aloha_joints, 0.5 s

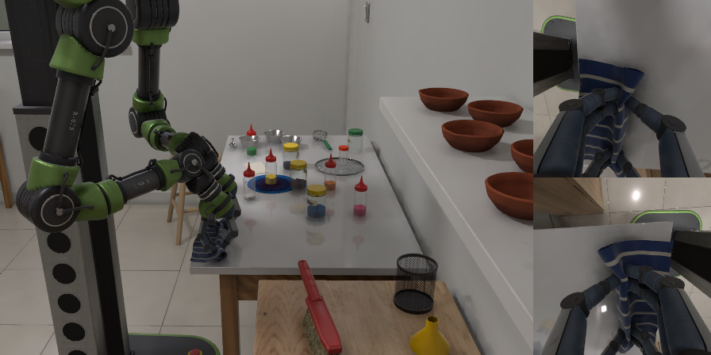R joints -47 -29 124 -28 -66 -133, 284 -74 23, 0 0 -100, -100 -8 0, 4, tips 0 -10 144, 12 11 145, -12 11 146. L joints -55 -26 122 -35 -76 -118, 276 48 23, 0 0 -100, 100 8 0, 7, tips 0 11 144, 12 -12 145, -12 -13 146. Torso joints 618. Base. Camera 507 -1347 728, -7 93 -37, 100 7 -1
[-0.961, -0.445, 2.130, -0.608, -1.328, -2.061, 0.05, 0.000, 0.011, 0.144, 0.012, -0.012, 0.145, -0.012, -0.013, 0.146, -0.815, -0.512, 2.168, -0.492, -1.144, -2.317, 0.03, 0.000, -0.010, 0.144, 0.012, 0.011, 0.145, -0.012, 0.011, 0.146, 0.618, 0.000, 0.000, 0.000]

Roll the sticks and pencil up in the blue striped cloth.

[-0.961, -0.445, 2.130, -0.609, -1.328, -2.060, 0.00, 0.000, 0.007, 0.142, 0.012, -0.010, 0.145, -0.012, -0.008, 0.144, -0.816, -0.512, 2.167, -0.493, -1.143, -2.316, 0.00, 0.000, -0.005, 0.142, 0.012, 0.008, 0.144, -0.012, 0.008, 0.145, 0.618, 0.000, 0.000, 0.000]
